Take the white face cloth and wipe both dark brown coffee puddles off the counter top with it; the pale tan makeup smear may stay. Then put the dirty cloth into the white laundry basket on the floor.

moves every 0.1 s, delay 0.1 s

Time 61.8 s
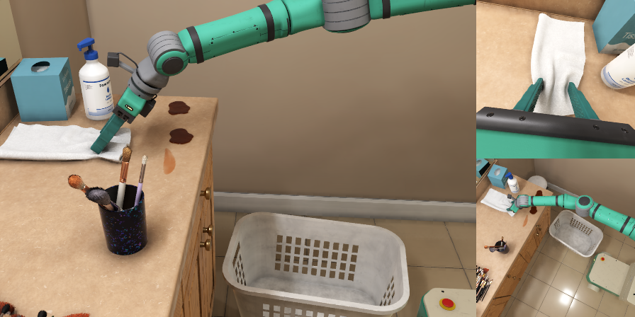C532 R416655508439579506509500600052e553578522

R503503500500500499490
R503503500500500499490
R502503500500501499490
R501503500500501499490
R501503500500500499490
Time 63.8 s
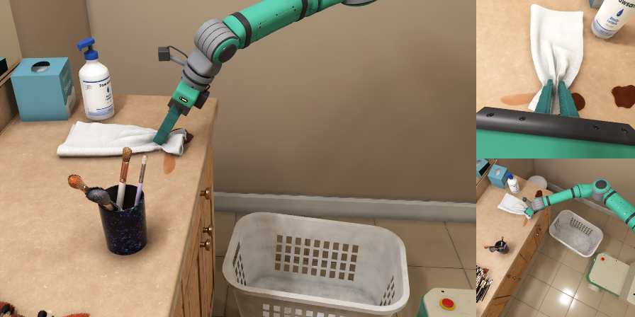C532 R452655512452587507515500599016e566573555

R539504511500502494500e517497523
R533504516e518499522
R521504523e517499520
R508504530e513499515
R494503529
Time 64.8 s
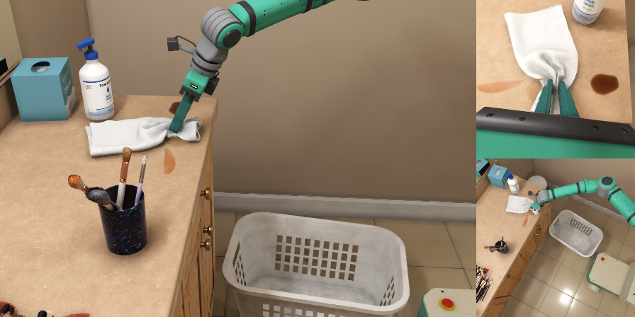C532 R457655524458590507516500599016e573572564

R500503473e492501488
R513503475e499502498
R524504482e507501508
R529504491e512501515
R529504504e516501520
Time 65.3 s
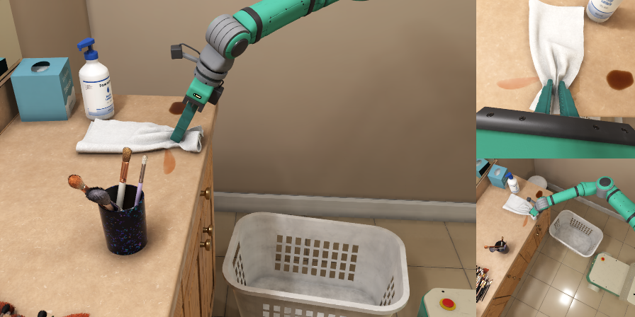C532 R461655514456590508517499599016e570572561

R525504517e518500521
R515504527e516500518
R504504532500501498500e512500513
R493503533500503499500e506500506
R486503533500505499500
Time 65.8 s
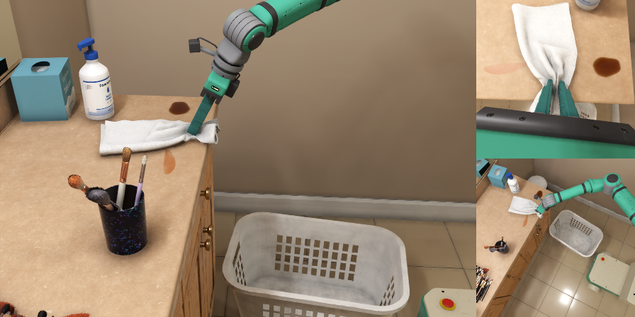C532 R469655524457590507517500599016e579571570

R484503532501505499500
R483504530501505500500
R482503530501506501500e495500494
R482503531501506500500e493499493
R481503531501506500500e492501491
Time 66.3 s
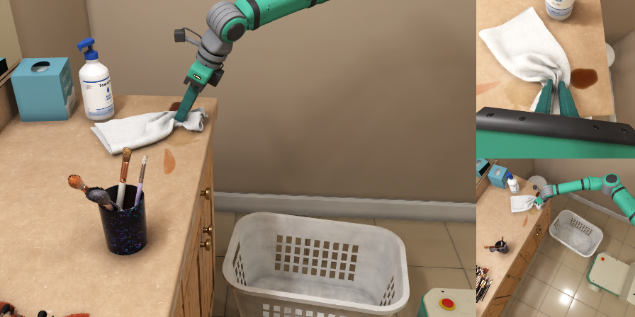C532 R459655541458590511525500597016e577571569

R482503531500506501500e492502490
R483503530500506501500
R486503532501505500500
R494503532
R505503531
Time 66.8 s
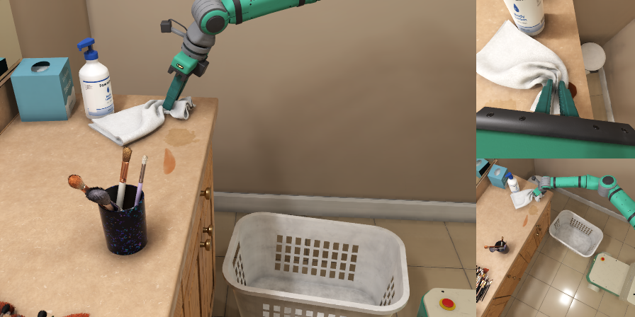C532 R451655557459590514533500594016e573572565

R518503526
R527503516e523497525
R530503502e523496524
R528503489e518498517
R519503477e507499507
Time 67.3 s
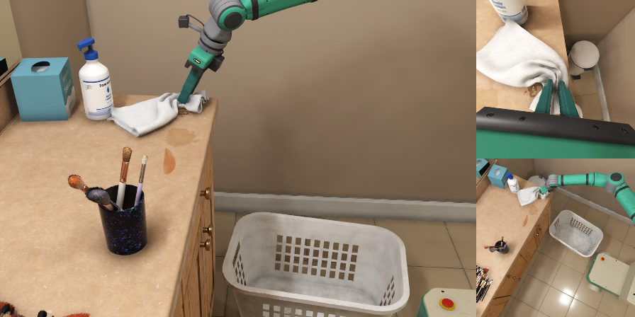C532 R461655564458589515534500594016e583572574

R508504470e497500497
R494504469e486501487
R483503475
R474503484
R470503496
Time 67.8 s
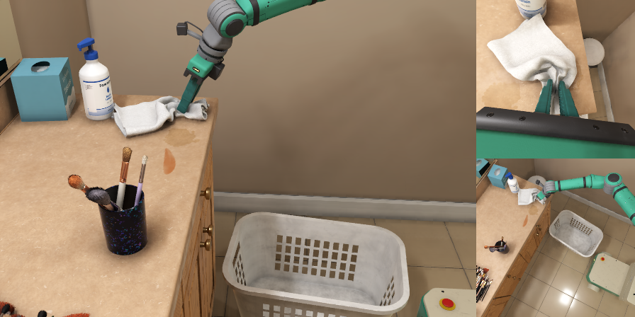C532 R459655551459590515534499594016e580571572

R472503509
R477503521
R488503529e496500495
R499503532e505499506
R512503532e514501517
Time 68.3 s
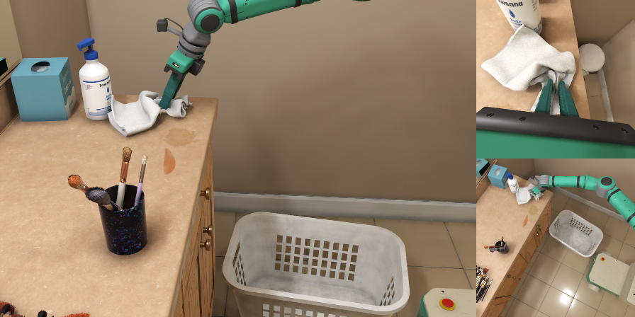C532 R449655559459590515533500594016e572572562

R522503525e521501524
R529503516e525499527
R533502508e527498527
R538498501e529496527
R541492497499502498500e530492527
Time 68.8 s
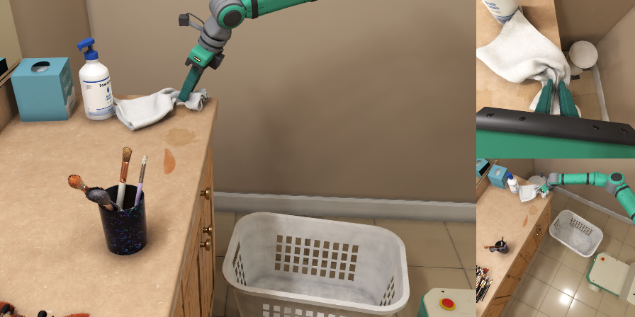C532 R462655568458589515534500594016e583572575

R544482495499503498500e531487526
R546475495499504498500e531483525
R546471495499504498500e531480523
R546471495499504498500e530480520
R546471495499504498500e530480518
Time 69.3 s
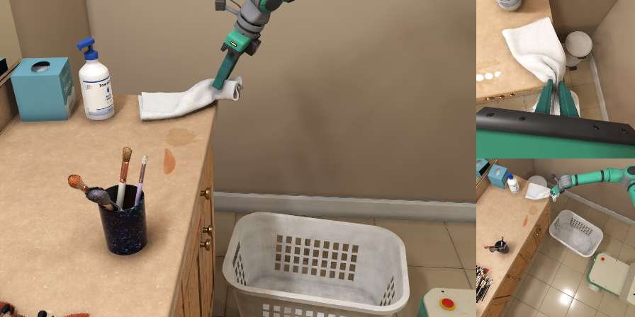C532 R486643565460590517539500592015e601565589

R546471495499504498500e530480516
R547471494499504497500e530480514
R546472495499504497500e529480513
R543474495499503498500e528481511
R539476495500503498500e525482508
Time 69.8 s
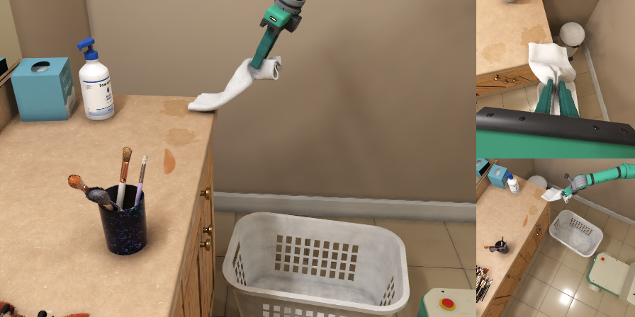C532 R511627562463591518544500590015e618554598

R530482497500503498500e518486505
R519488498
R510494499
hold
R500500500500501500500
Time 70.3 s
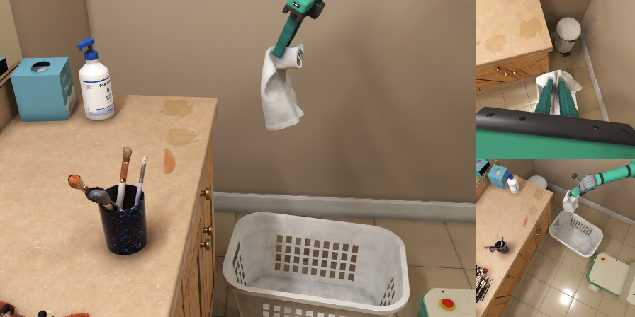C532 R522621560465592519547500589015e627548601

R500500500
hold
R500499500500501500500
hold
hold
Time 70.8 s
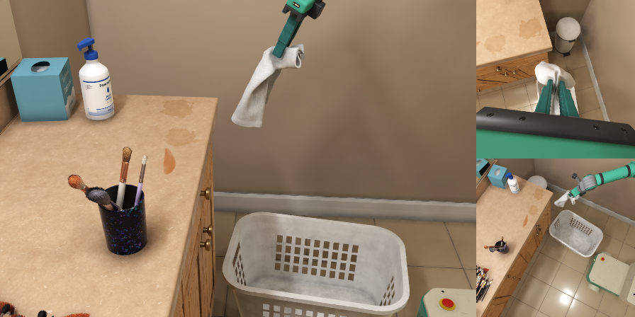C532 R522620560465592519547500588015e627548601

hold
hold
hold
hold
hold
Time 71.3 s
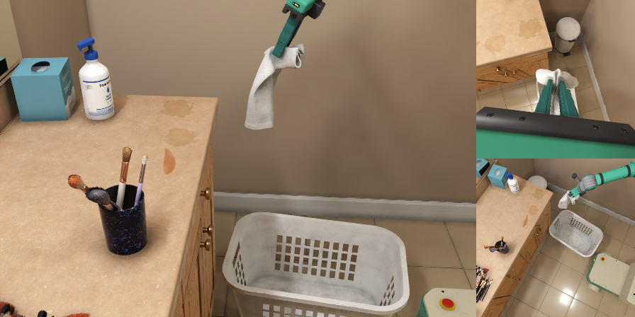C532 R522620560465592519547500588015e627548601

hold
hold
hold
hold
hold
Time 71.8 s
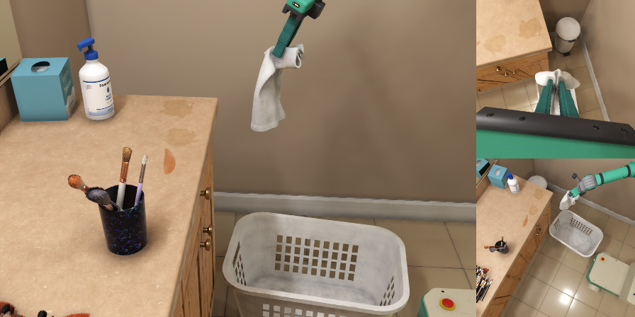C532 R522620560465592519547500588015e627548601

hold
hold
hold
hold
hold
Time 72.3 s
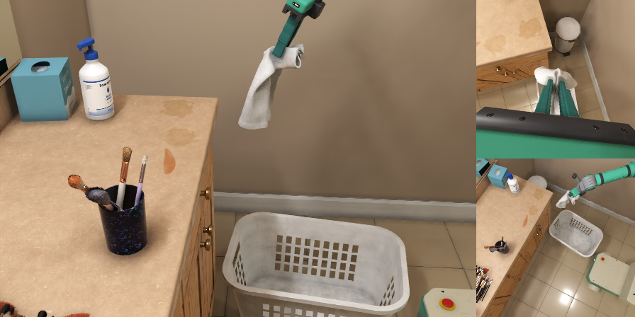C532 R522620560465592519547500588015e627548601

hold
hold
hold
hold
hold
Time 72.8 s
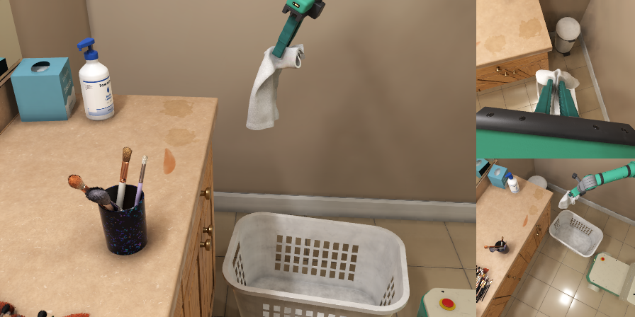C532 R522620560465592519547500588015e627548601

hold
hold
hold
hold
hold
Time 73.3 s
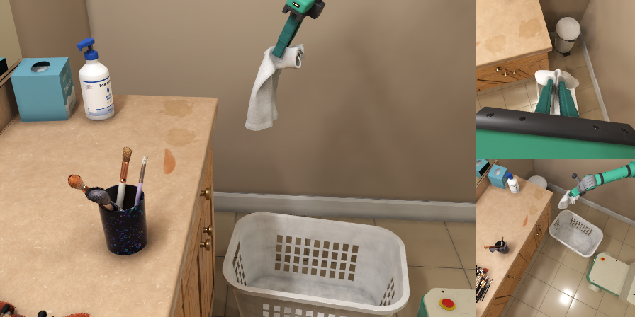C532 R522620560465592519547500588015e627548601

hold
hold
hold
hold
hold
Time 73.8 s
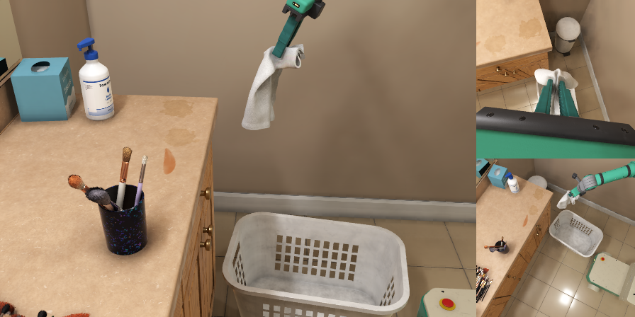C532 R522620560465592519547500588015e627548601

hold
hold
hold
hold
hold
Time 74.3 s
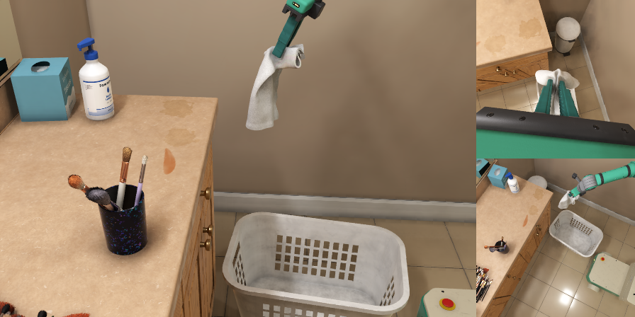C532 R522620560465592519547500588015e627548601

hold
hold
hold
hold
hold
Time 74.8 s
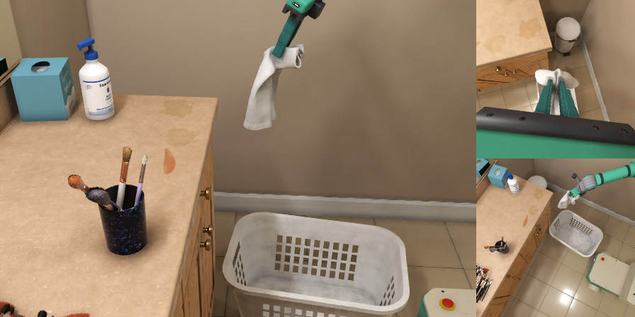C532 R522620560465592519547500588015e627548601

hold
hold
hold
hold
hold
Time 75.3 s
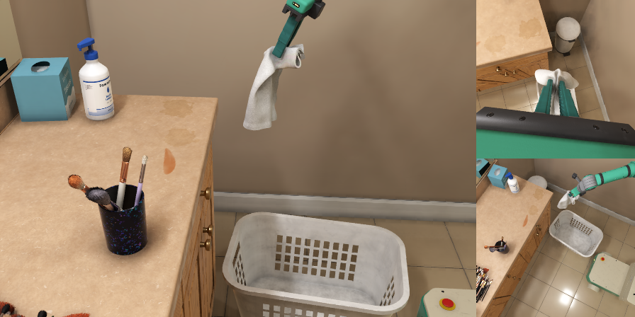C532 R522620560465592519547500588015e627548601

hold
hold
hold
hold
hold
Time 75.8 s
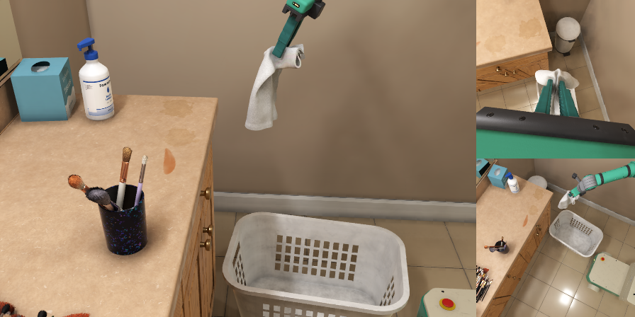C532 R522620560465592519547500588015e627548601

hold
hold
hold
hold
hold
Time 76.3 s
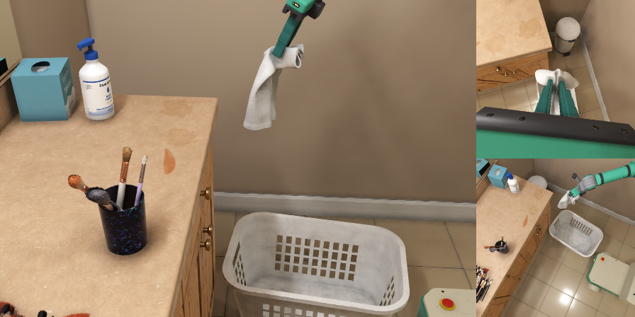C532 R522620560465592519547500588015e627548601

hold
hold
hold
hold
R501501500
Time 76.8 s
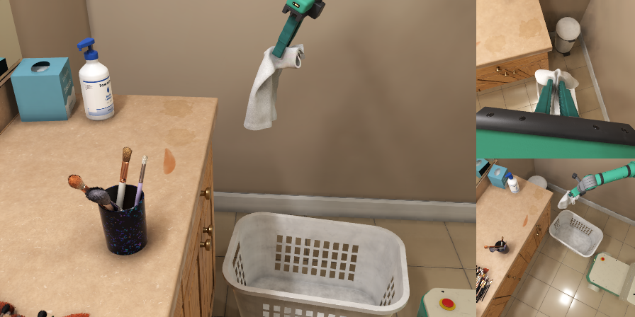C532 R522620560465592519547500588015e627548601

R504509500500501500500
R508519500
R512531501500502500500e509518503
R517539501e512522503
R519545501500502501500e514527502
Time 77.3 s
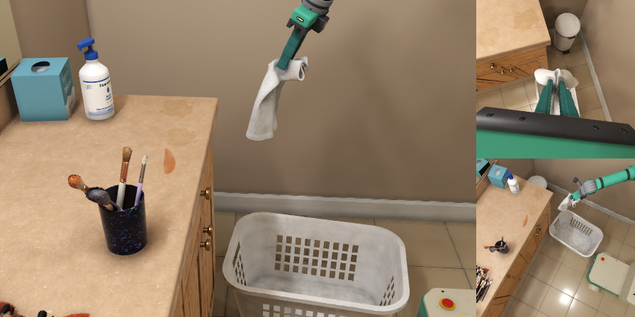C532 R527631561466592519549500587015e629553601

R519547501500502501500e515530501
R519547500500502500500e514532500
R519548500500502500500e514532498
R520548500501503500500e515531497
R520547501e516531496
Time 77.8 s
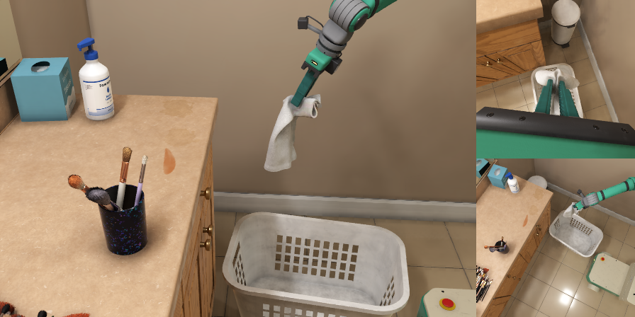C532 R537658561466592521551500586015e638570602

R519547501500502501500e517531495
R519547501500503501500e518530494
R519547502e516530493
R518548501500502500500e515530491
R517548501500502500500e514530490
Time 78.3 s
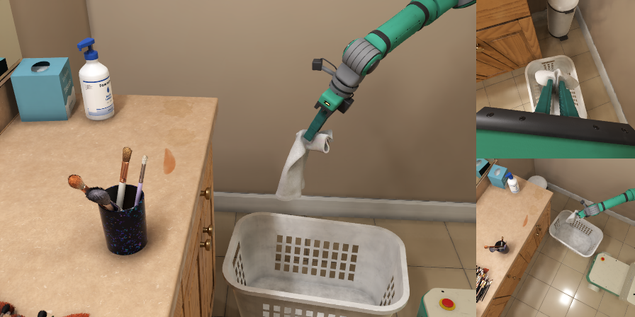C532 R548685561466591522554500584015e647587598

R516547501500502500500e513529489
R516547500500502501500e512528488
R514547501501502501500
R512548501
R511548501500502500500
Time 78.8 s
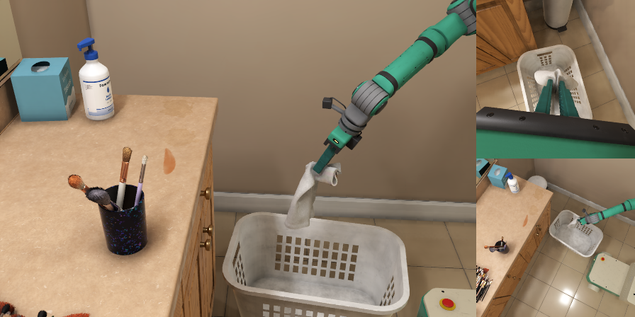C532 R556712561465591524556500583015e654603592

R510547501e504525485
R509547500e502523485
R508548500500501500500e501525483
R507547500e500526481
R506547501e498525480
